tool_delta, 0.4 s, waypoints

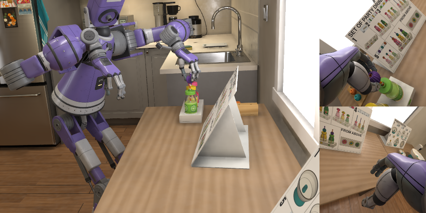R -190 322 1292, 0 100 1, 65 1 -76, 67, tips 15 6 125, 24 88 126, 7 88 125, -10 40 66. L 112 348 1603, 6 100 0, -75 4 66, 26, tips 15 -27 124, 24 -68 125, 6 -68 125, -11 -43 56. Base. Camera 548, -2 28 96, 100 6 0

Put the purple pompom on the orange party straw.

R500500500500500500501t500500500i500500500r500500500 L499500511500500500485t501489497i500504499m500505499r500500500 B500500500
